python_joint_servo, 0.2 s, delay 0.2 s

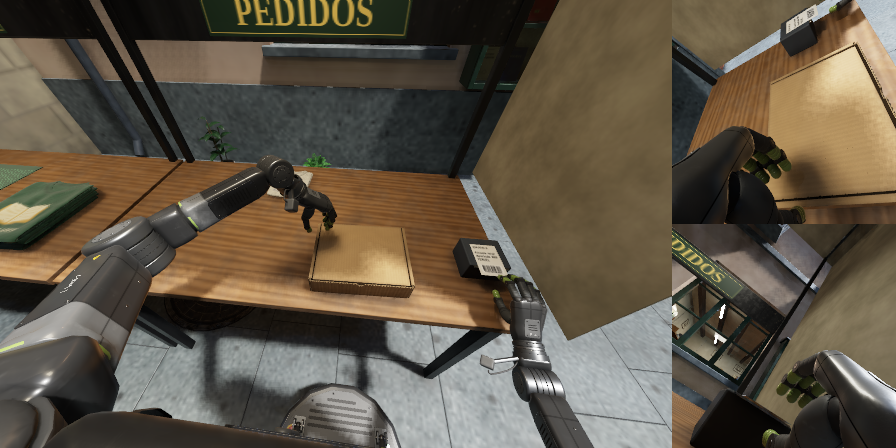R joints -19 27 7 87 18 39 12, 429 -408 897, 95 1 -31, 31 -1 95, 39, tips 15 20 124, 21 74 126, 4 74 125, -12 74 122, -27 76 110. L joints 67 34 -67 82 83 -67 -25, 529 115 969, -4 7 -100, -42 91 8, 39, tips 15 -20 125, 21 -74 126, 4 -74 125, -12 -75 121, -27 -77 109. Torso joints 370. Base. Camera 72 8 1463, 69 8 -72, 11 -99 0
right.servo_j([-0.333, 0.479, 0.116, 1.520, 0.315, 0.672, 0.214])
right.gripper.move(0.039)
right.move_thumb(0.015, 0.020, 0.124)
right.move_index(0.021, 0.074, 0.126)
right.move_middle(0.004, 0.074, 0.125)
right.move_ring(-0.012, 0.074, 0.122)
right.move_little(-0.027, 0.076, 0.110)
left.servo_j([1.164, 0.599, -1.164, 1.430, 1.447, -1.162, -0.432])
left.gripper.move(0.039)
left.move_thumb(0.015, -0.020, 0.125)
left.move_index(0.021, -0.074, 0.126)
left.move_middle(0.004, -0.074, 0.125)
left.move_ring(-0.012, -0.075, 0.121)
left.move_little(-0.027, -0.077, 0.109)
torso.move(0.370)
base.move(0.000, 0.000, 0.000)

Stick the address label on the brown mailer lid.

right.servo_j([-0.243, 0.488, 0.077, 1.457, 0.305, 0.656, 0.225])
right.move_thumb(0.015, 0.019, 0.124)
right.move_little(-0.028, 0.076, 0.110)
left.servo_j([1.163, 0.600, -1.164, 1.429, 1.447, -1.161, -0.434])
left.move_thumb(0.016, -0.020, 0.124)
left.move_index(0.021, -0.074, 0.125)
left.move_middle(0.004, -0.074, 0.126)
